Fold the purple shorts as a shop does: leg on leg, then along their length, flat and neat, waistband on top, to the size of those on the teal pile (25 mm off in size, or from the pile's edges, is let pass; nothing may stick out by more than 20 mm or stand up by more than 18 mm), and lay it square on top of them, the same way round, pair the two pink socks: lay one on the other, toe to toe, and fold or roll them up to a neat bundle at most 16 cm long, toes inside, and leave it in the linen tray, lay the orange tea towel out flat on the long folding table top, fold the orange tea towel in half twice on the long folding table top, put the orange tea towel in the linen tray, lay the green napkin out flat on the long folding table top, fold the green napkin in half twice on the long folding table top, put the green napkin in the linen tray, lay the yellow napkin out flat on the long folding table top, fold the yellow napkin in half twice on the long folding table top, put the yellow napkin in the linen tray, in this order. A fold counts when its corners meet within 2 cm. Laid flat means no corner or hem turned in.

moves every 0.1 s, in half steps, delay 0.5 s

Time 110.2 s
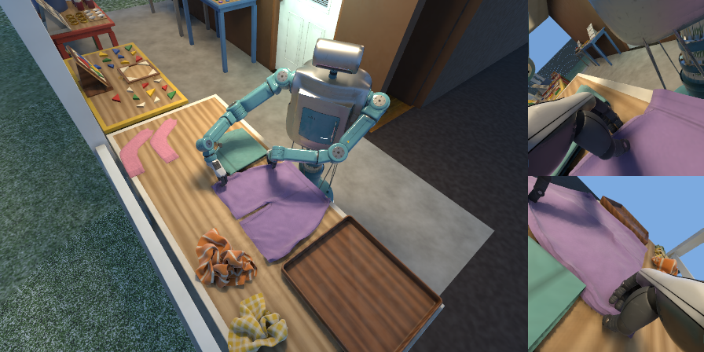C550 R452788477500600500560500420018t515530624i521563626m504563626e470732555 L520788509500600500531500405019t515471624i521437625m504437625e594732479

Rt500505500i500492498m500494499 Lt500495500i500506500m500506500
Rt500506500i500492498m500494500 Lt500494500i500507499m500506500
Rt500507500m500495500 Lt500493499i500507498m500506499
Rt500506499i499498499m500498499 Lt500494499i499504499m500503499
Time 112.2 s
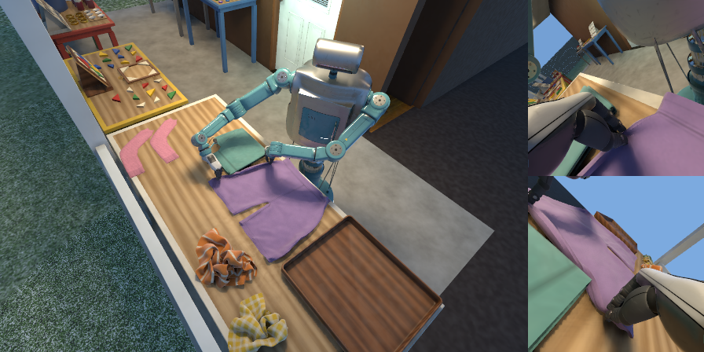C550 R447786484512598484559480422000t513538626i518551626m504549626e470733561 L517786515501600500534500406000t515464625i521449626m504451626e591730481

hold
R500500500
hold
R499496502498500499500 L500496500498498499500
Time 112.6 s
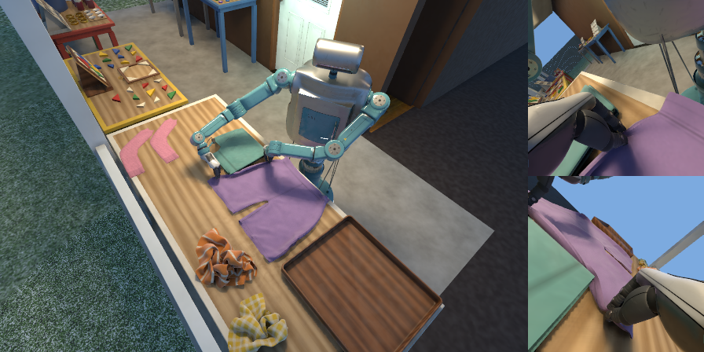C550 R446786485515597480558475423000t513538626i518551626m504549626e470733561 L516787517500600500535500406000t515464625i521449626m504451626e590731482

R499484502495500496500 L498482499494498498500
R499472502490500493500 L498468499490500497500
R502466501489500492500 L496462499488500496500
R502464501489500492500 L496462499486500495500
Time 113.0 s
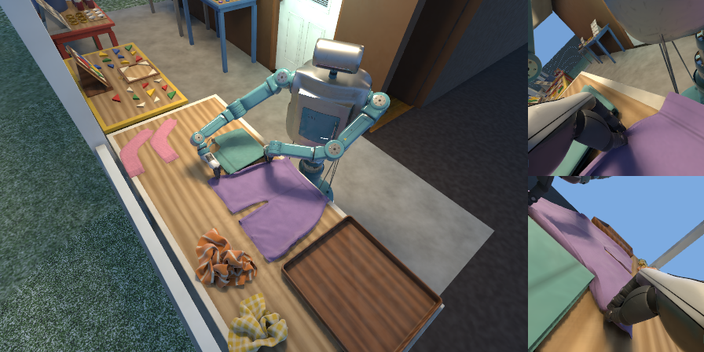C550 R446786485515597480558475423000t513538626i518551626m504549626e470734561 L516787517500600500535500406000t515464625i521449626m504451626e590731482

R502464501489500492500 L496464499486500495500
R500470503490500493500 L498468499488500496500
L500480500
R500494500
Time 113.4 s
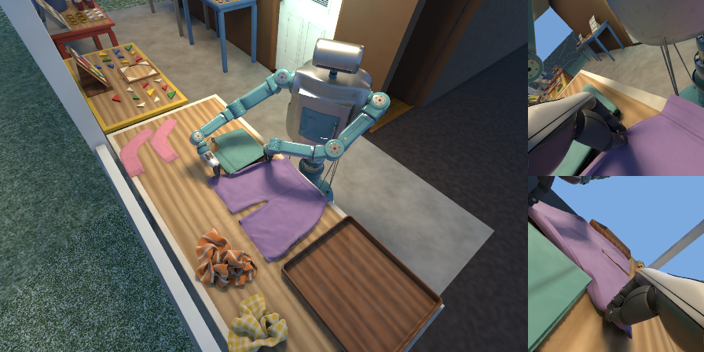C550 R446782485518595476557470424000t513538626i518551626m504549626e469733563 L516782516502600495535495407000t515464625i521449626m504451626e589727480

hold
hold
hold
hold
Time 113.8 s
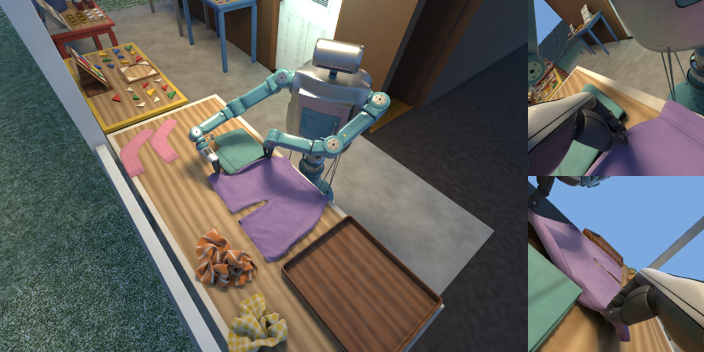C550 R447776485523592469555462426000t513538626i518551626m504549626e469733565 L515776515505599486535485408000t515464625i521449626m504451626e586722480

R498484499498500499500 L502486501e500488493
R496466495497500498500 L504470501503500500500
R496454495497500498500 L504458501504500501500e502472481
R495452496497500498500 L504456501504500501500e501466478
R496460499495500496500 L503462502504500501500
R496472499495500496500 L502474504506500502500e502480487
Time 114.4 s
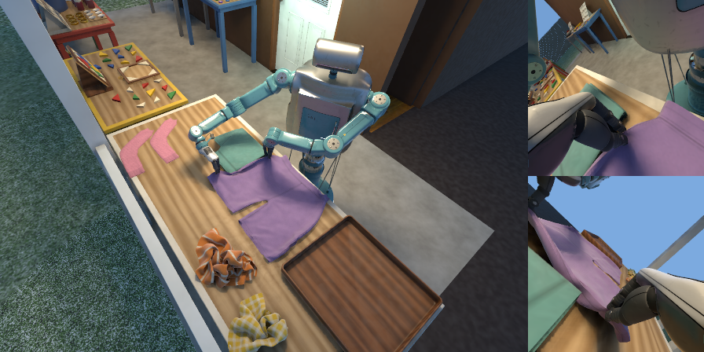C550 R447775485523592469555461426000t513538626i518551626m504549626e469733565 L515775516505599486535485408000t515464625i521449626m504451626e586722479

R491490508 L496490509508498503500
R486502519498500499500 L489502514512494504500e501500498
R482514524 L484512521514492505500
R482520524 L486518519512494504500
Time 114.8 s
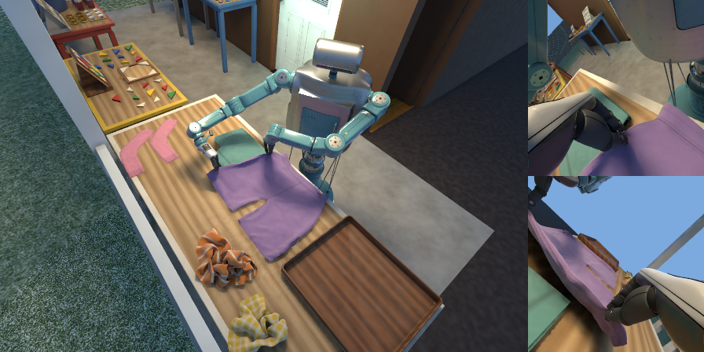C550 R446766484524591467555459427000t513538626i518551626m504549626e467731565 L516767516504599489536488407000t515464625i521449626m504451626e587716476

R489528514503500502500 L492526511508496503500
R496536505505500504500 L498534503
R501542498505500504500 L501542498
R501544498505500504500 L501546496
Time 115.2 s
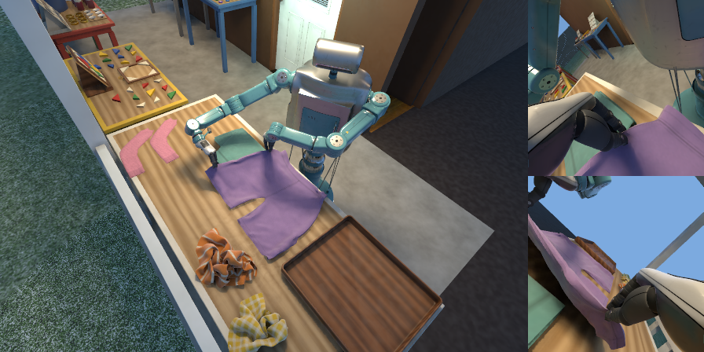C550 R444765486526590465554456428000t513538626i518551626m504549626e467730566 L515765518502600495538495408000t515464625i521449626m504451626e587716475

R502542497508500506500 L504544495
R504540491510500507500 L505538494
R508538486510500507500 L507536490
R510538487508500506500 L510534487
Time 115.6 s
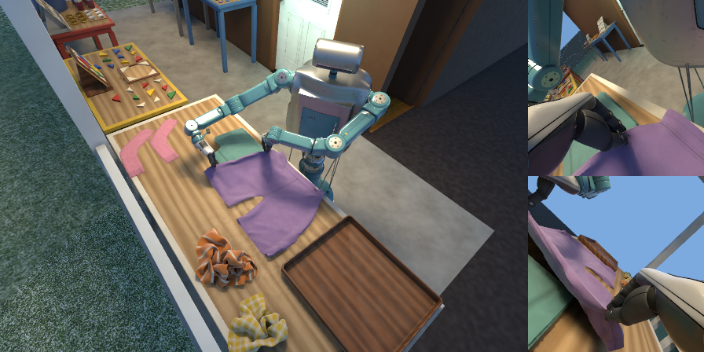C550 R442771489525591467554458427000t513538626i518551626m504549626e468731565 L513771521500600500541500409000t515464625i521449626m504451626e588720477

R508528489506500505500 L508528489
R506518492505500504500 L505520494
R502510497 L502510497
R501504498502500501500
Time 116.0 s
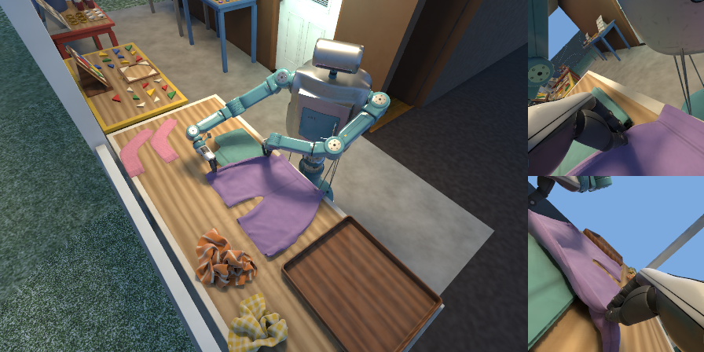C550 R443780488521593472556464425000t513538626i518551626m504549626e469732561 L514780519500600500540500409000t515464625i521449626m504451626e589725479

hold
R498500499
hold
hold
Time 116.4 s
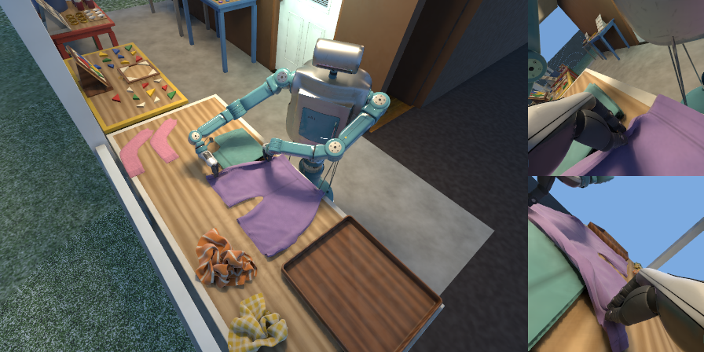C550 R444785486519595476557470424000t513538626i518551626m504549626e470733560 L515785517500600500541500409000t515464625i521449626m504451626e590727479

R498496506497500500500 L496494505
R496494512496500499500 L492488511
R490492520495500496500 L484486518
R487494528495500496500 L478486519
R486502529494500495500 L476492519
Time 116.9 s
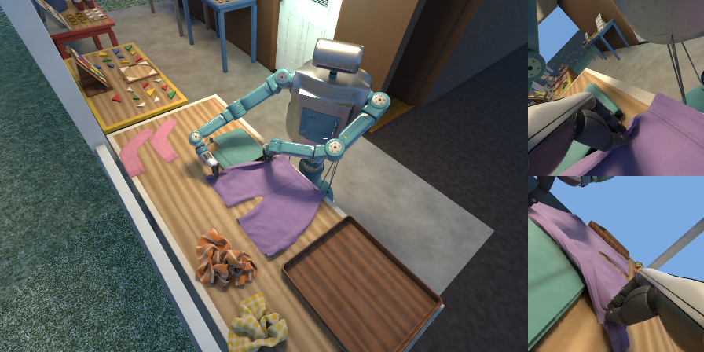C550 R444785486518595476557470424000t513538626i518551626m504549626e470733559 L515785517500600500541500409000t515464625i521449626m504451626e590727479

R486508529492500494500 L476500519
R488512523494500495500 L482504514
R491510516495500496500 L488506509
R495508506
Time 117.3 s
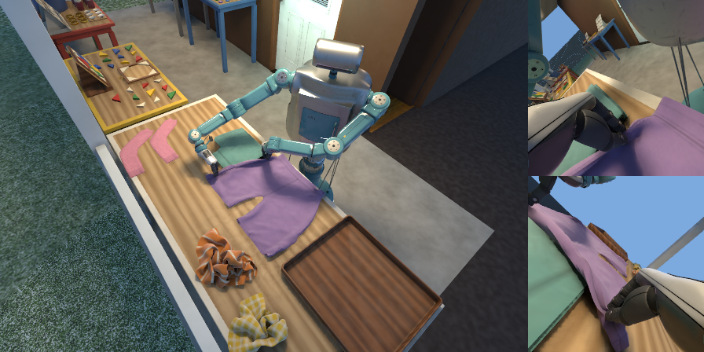C550 R443784489520594473557467425000t513538626i518551626m504549626e469733563 L512783520500600500540500409000t515464625i521449626m504451626e587725481

hold
R499502502
hold
hold
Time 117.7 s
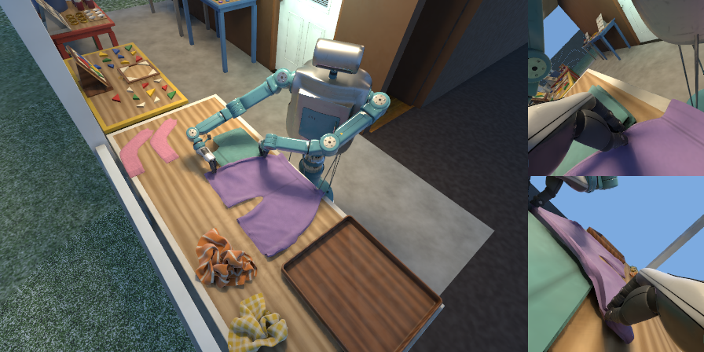C550 R441786494523592469555461426000t513538626i518551626m504549626e469733562 L509782523501600500541500409000t515464626i521449626m504452625e584725485

L500500500m500505497
R498500499t503515495i502492497m500499498 L501496498t501485494i499508496m500500498
Rt502500498i502506500m500510500 L501494498t500498498i500496500m500490501
R501498498t501489499i502511500m500518500 L501492498t500509499i500486500m500486500
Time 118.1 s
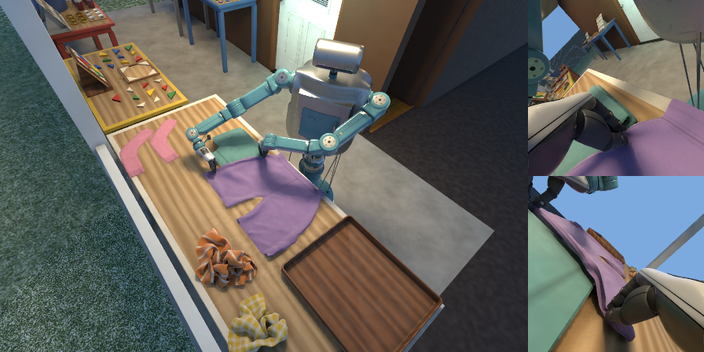C550 R440786494523592468555461426000t514538626i518551626m504549626e469733562 L508783523500600500541500409000t515464626i521449626m504452625e584725486

Rt501486499i501519500m500518500 L501492496t500512500i499484500m500486500
Rt500487500i501515500m500511500 L501492496t500511500i499487499m500487499
Rt500494500i500508500 Lt500505500i500494499m500488499
Lt500501500i500497500m500496500
Li500500501m500500501
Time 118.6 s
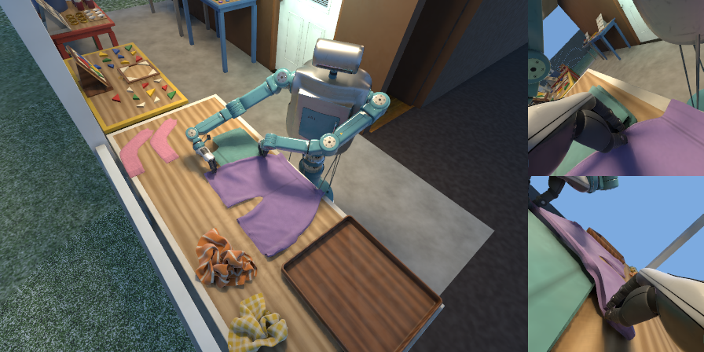C550 R440786494523592469555461426006t515536624i520556626m504558625e469733562 L508781523500600500541500409005t515464624i522444626m504445625e584724485

Ri500499500 Li500501500
Lm500502500
R499490502t500495500i500504500m500505500 L503490500t500506500i500494500m500495500
R496470505i500505500 L504470501m500494500e502482484
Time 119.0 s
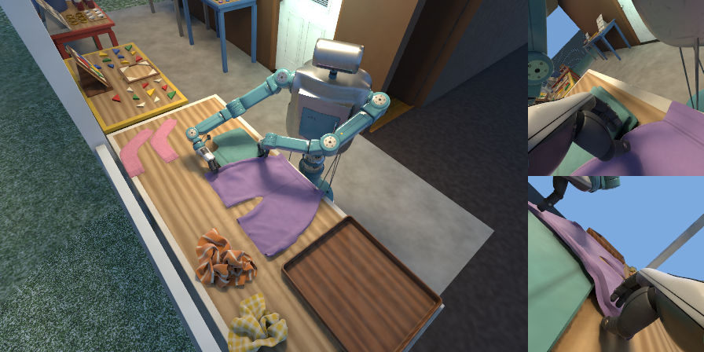C550 R440786494523592469555461426031t515524624i521570626m504569625e469733562 L509780522500600500541500409029t515474624i521432625m504430624e584724484

R495450506502502501500t500496500 L510452500
R496436505503504502500e486484542 L516444499500498500500
R505432496505506504500 L520442493503494500500t500501500m500499500
R517434488509508504500 L528446483501492498500
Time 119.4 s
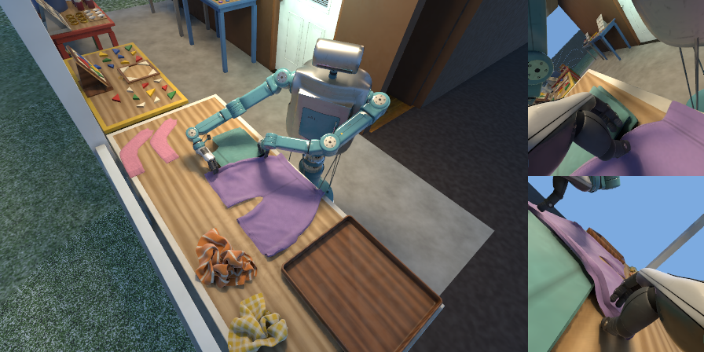C550 R440785494523592469555461426032t515523625i521570626m504570625e469733563 L509780522500600500540500409029t515475624i521431625m504431625e584724484

R532440477511510506500 L539452472500490500500
R547446465511512506500 L549456462500490500500e550478440
R562452454511512506500 L559462452500490500500e559464435
R571454446511512506500 L566470442501490498500
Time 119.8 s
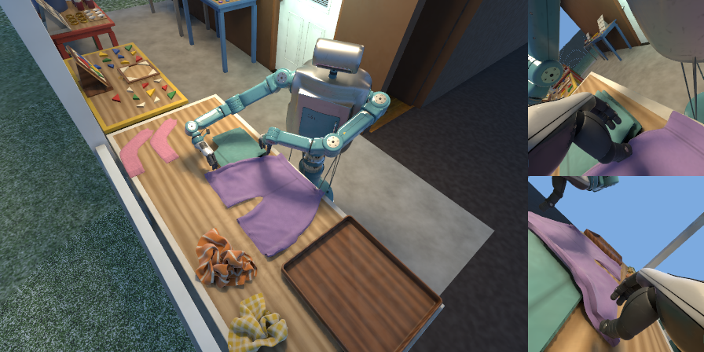C550 R440773495520593470554464424040t515519625i521574626m504574625e467730571 L512769522500600500542500409039t515480624i521426626m504426625e587719478

R570462447510510507500 L565478444501492498500e570480447
R558476456506508505500 L553490457501494498500
R539488472503506502500 L532496471501496498500
L514500488
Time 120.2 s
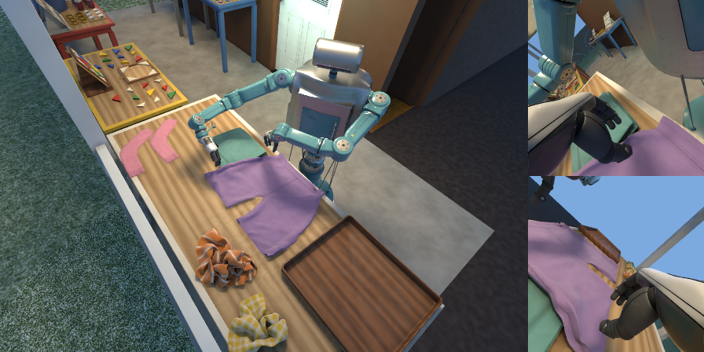C550 R449762488514596477549473417040t515519625i521574626m504574625e465728577 L521759514500600500549500413039t515480624i521426626m504426625e597713465

R504500498
hold
hold
B501503500
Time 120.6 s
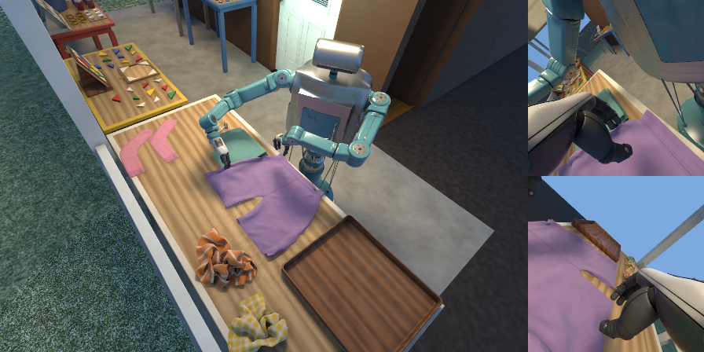C550 R460756479509598482545480413040t515519625i521574626m504574625e465727574 L532756505500600500553500415039t515480624i521426626m504426625e609711457

B505509501
B511518502
B516528504
B521537505
B525544505
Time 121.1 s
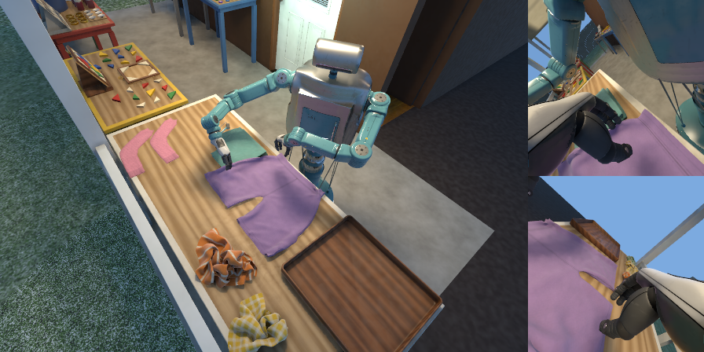C550 R461756479509598482545480413040t515519625i521574626m504574625e465727573 L533756504501600501553500415039t515480624i521426626m504426625e610711457

B528550506
B530555507
B532557507
B533558507
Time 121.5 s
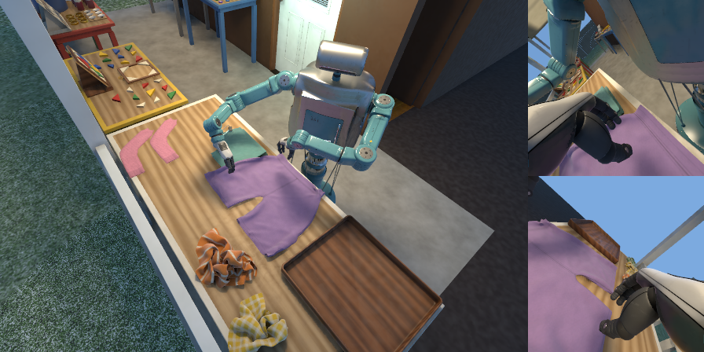C550 R468756469509598482545479413040t515519625i521574626m504574625e473727562 L539756495501600500554500416039t515480624i521426626m504426625e618711446

B532557507
B530554507
B528550507
B525544506
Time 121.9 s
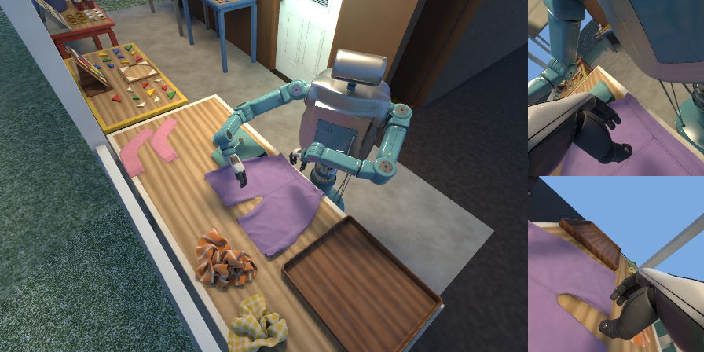C550 R485756446509598482547480414040t515519625i521574626m504574625e488727537 L556756474501600501556500417039t515480624i521426626m504426625e636711425

B521537505
B517529504
B512521502
B506511501
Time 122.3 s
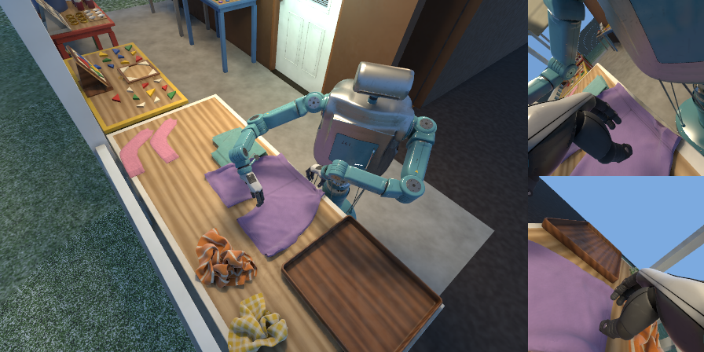C550 R504756421510598482549480415040t515519625i521574626m504574625e505727513 L574756450500600501557500418039t515480624i521426626m504426625e655711404

hold
hold
hold
hold
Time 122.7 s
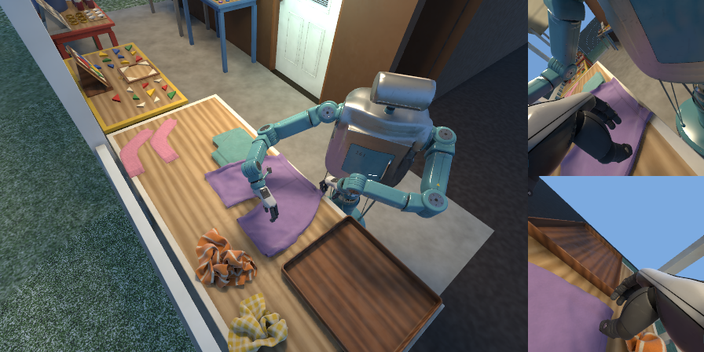C550 R516756405510598482550480416040t515519625i521574626m504574625e515727499 L586756435500600501558500419039t515480624i521426626m504426625e666711392

hold
hold
hold
R501516468506508502500 L496518529
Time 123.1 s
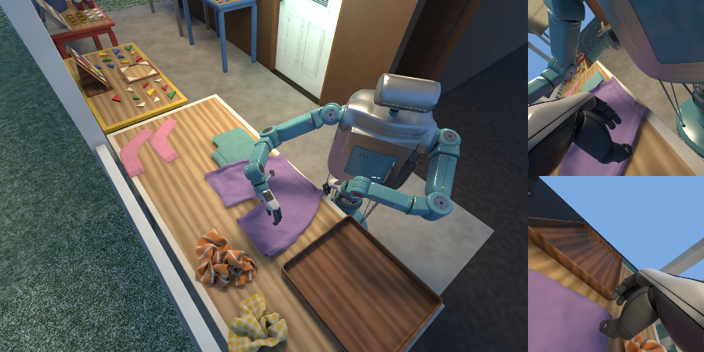C550 R517756404510598482550480416040t515519625i521574626m504574625e515727499 L587756434501600501559500419039t515480624i521426626m504426625e666711391

R501532438511516506500 L491536558500498500500
R501542423512518507500 L485544574
R499542422512520507500 L483540572
R499542422512520507500 L483538575499498502500
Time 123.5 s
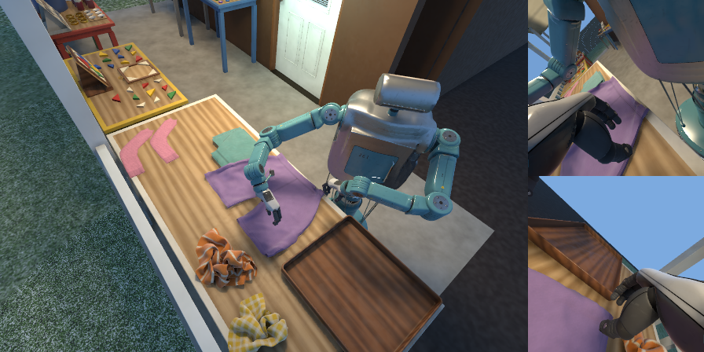C550 R517756404510598482550480416040t515519625i521574626m504574625e515727499 L587756434500600501559500419039t515480624i521426626m504426625e667711391

R500536427511520506500 L487536568
R501522453506512505500 L492522544e482522521
R500508480
hold
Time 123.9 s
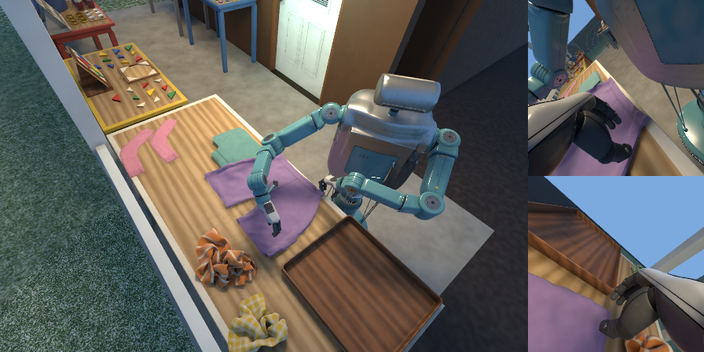C550 R517764390505599490540489409040t515519625i521574626m504574625e519730484 L584764447501600501559500419039t515480624i521426626m504426625e661716395

hold
R498514489502494501500 L503516502500496500500e506522505
R496526479504484501500 L505534506500492500500e513544512
R497540470506474502500 L506550509501488498500e517556520
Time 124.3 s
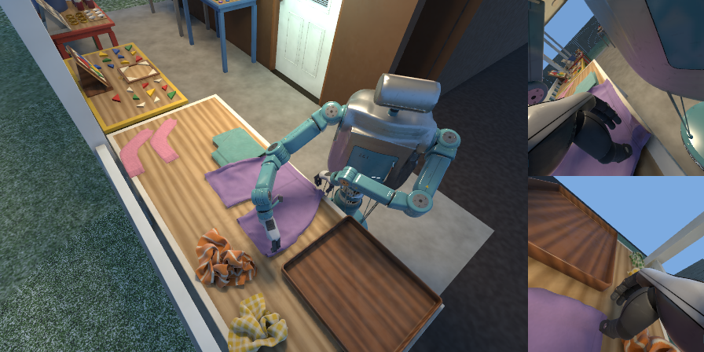C550 R517769380502600495532495405040t515519625i521574626m504574625e523729473 L583769457500600500560500420039t515480624i521426626m504426625e656720400

R497548470505470504500 L504556508500484500500e521560526
R497556478503474502500 L504560508500486500500
R498558486503484502500 L504556505500492500500e518548526
R500550493502492501500 L502542501500496500500
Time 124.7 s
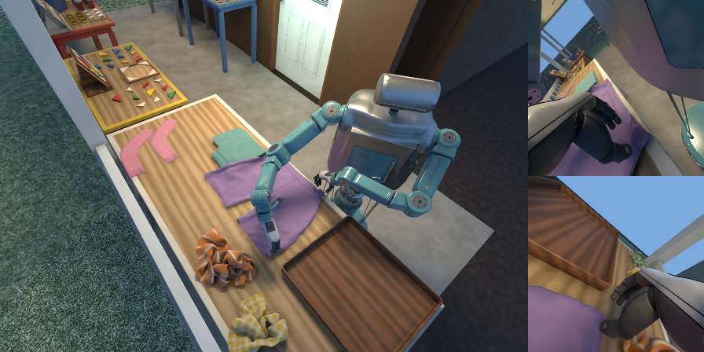C550 R516772378501600497537496407040t515519625i521574626m504574625e525729469 L583773458500600500562500422039t515480624i521426626m504426625e658724401

R501538498 L502530501e511530518
R500520500
L500506500
hold
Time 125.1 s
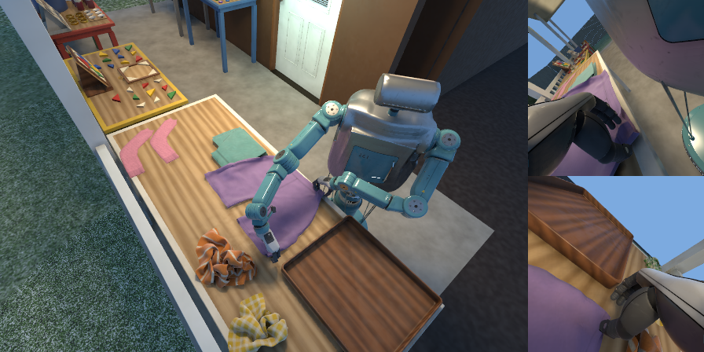C550 R516783373501600500553499415040t515519625i521574626m504574625e534722453 L584784459501600500569500427039t515480624i521426626m504426625e661735406

hold
Li500499500
R498502499 Lm500499501
R498504499 Li501498500
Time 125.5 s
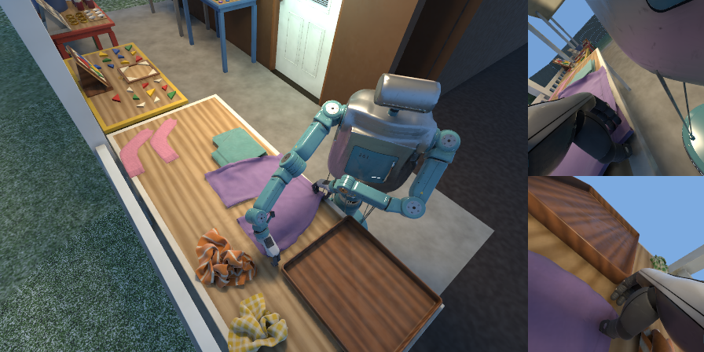C550 R516788373500600500554500416040t515519625i521574626m504574625e537719448 L584788459500600501569500428039t515480624i521427625m504426625e663739408

R500504500 Lm500498501
R499506502
hold
hold
Rt500504500i500496500m500497500 Lt500497500i500502500m500502500
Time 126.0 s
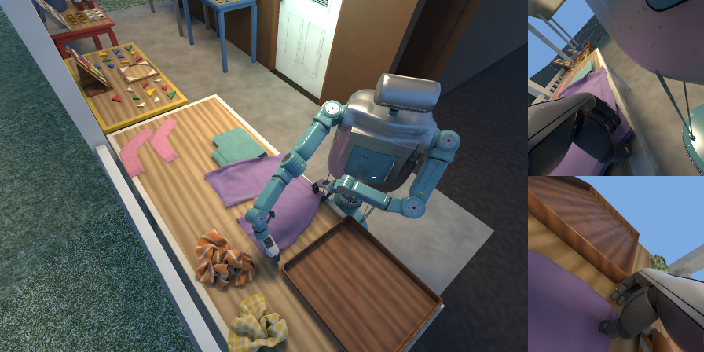C550 R516788373500600500554500416040t515519625i521574626m504574625e538718447 L584788459500600501569501428039t515480624i521427625m504426625e663739408

Rt500506500i500494500m500495500 Lt500495500i500504500m500505500
Ri500494500m500495500 Lt500495500i500504500
Rt500506500i500493500m500495500 Lt500495500i500504500m500505500
Rt500505500i500494500m500495500 Lt500496500i500504500m500505500
Rt500505500i500493500m500495500 Lt500496500i500504500m500505500
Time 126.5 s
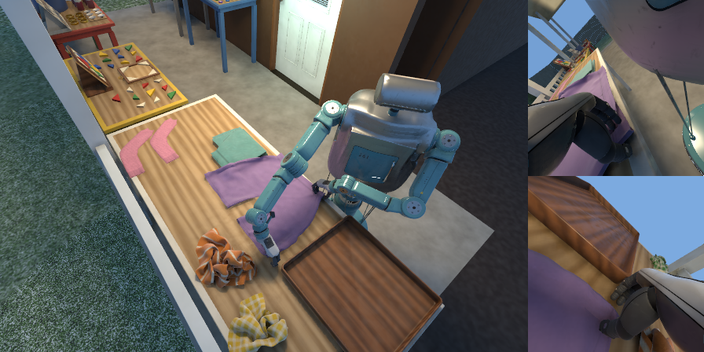C550 R516788373500600500554500416040t515519624i521574626m504574625e539717446 L584788459500600501569501428039t515480624i522426625m504426625e663739408

Rt500506500i500493500m500495500 Lt500496500i500504500m500505500
Rt500506500i500493500m500495500 Lt500495500i500505500m500505500
Rt500506500i500493500m500495500 Li500505500m500505500
Rt500507499i500493499m500495499 L502504497t500496500i500505500m500505500
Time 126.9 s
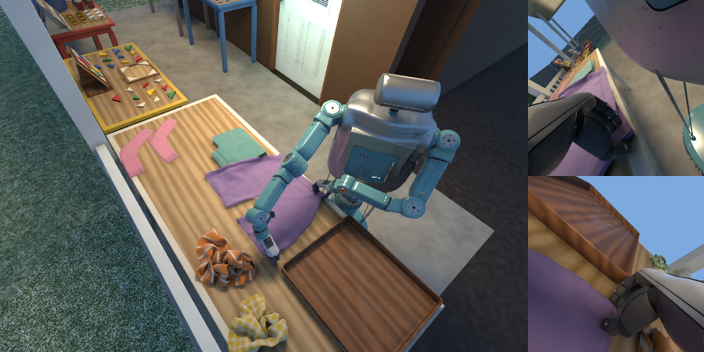C550 R516788373500600500554500416028t515524625i521566626m504568625e539717446 L584788459500600501569501428029t515474624i521430625m504431625e663739408

Rt500508499i500492499m500494500 Lt500495500i500505500m500505500
Rt500508499i500493499m500495500 Lt500495500i500506500m500505500
Ri500494498m500495500 Lt500494500i500506500m500506500
Rt500502500m500495500 Lt500494499i500507499m500506499
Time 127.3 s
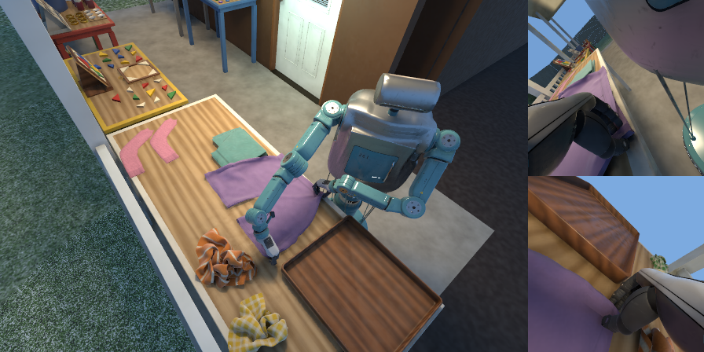C550 R516788373500600500554500416017t515528625i521558626m504562626e539717446 L584788459500600501569501428020t515470625i521434625m504436625e663739408

Rm500495500 Lt501493499i500508499m500506499
R502506501m500495500 Lt501493499i500507499m500506499
Rt501506498i499499499m500499499 Lt501498499i499502499
Rt502514496i499493498m500497498 Lt501493498i499505498m500503499
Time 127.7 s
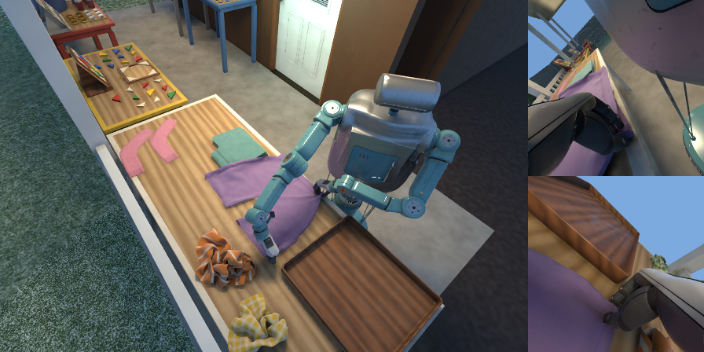C550 R516788373500600500554500416005t515534625i521551626m504555625e539717446 L584788459500600501569501428012t515466625i521439626m504441626e663739408

Rt503521493i498488496m500495497 Lt502485496i499510497m501505498
Rt503523492i498486494m501493496 Lt503478492i499514495m501507496
Lt503476491i499516494m501508496
hold
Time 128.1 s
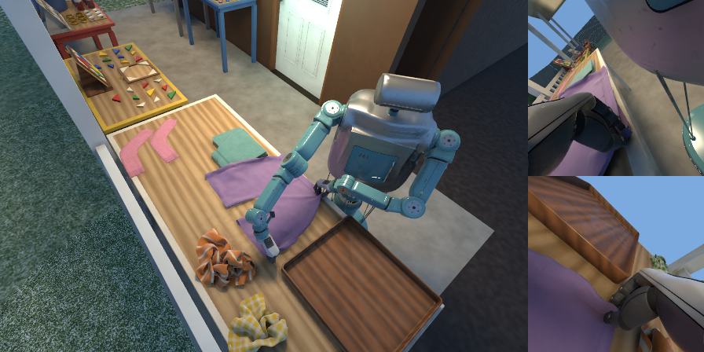C550 R516788373500600500554500416002t514533625i522550625m504550626e539717446 L584788459500600501569501428005t514464625i522443626m504445626e663739408

hold
R500502500 L501504498i497514494
R498490499e485524524 L501492498
R500476500 L502478497
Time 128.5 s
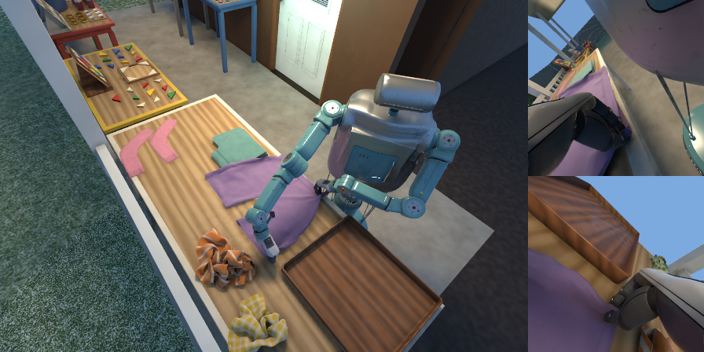C550 R516788373500600500554500416000t514535625i518550625m504550625e539717446 L584788459500600501569500428002t514462625i522445626m504445626e663739408

R500460500 L504462495
R504448498 L505454494
R508448496502500501500 L506452492
R509454494503500502500 L508454489
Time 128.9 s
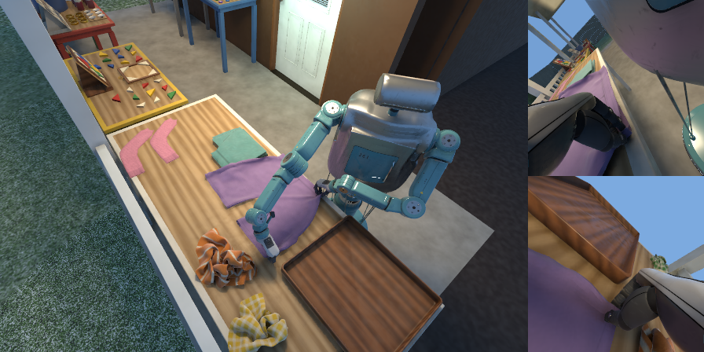C550 R516787373500600500554500416000t514535625i517550625m505550625e538719448 L584787459500600501569500428002t514462625i521445626m505445626e663739408

R514458485505500504500 L510456480
R522460477508500503500 L515458474
R531464468509498504500 L521462466
R532468464508500506500 L525466461
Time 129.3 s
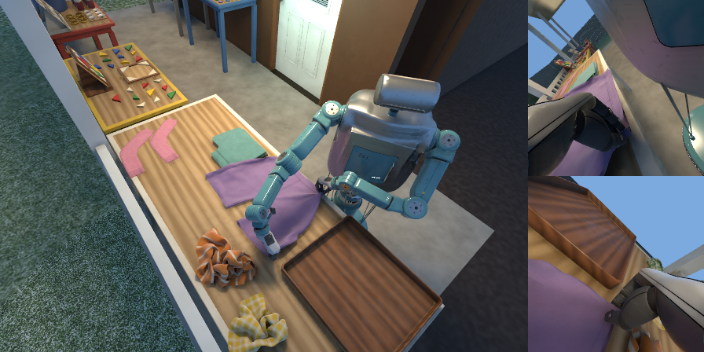C550 R517778373499600500554501416000t514535625i517550625m505550625e533722454 L585779458500600500569500428002t513462625i521445626m505445626e663735405

R527476468506500505500 L521474466
R520484477 L516484475
R511492488502500501500 L507492488
hold
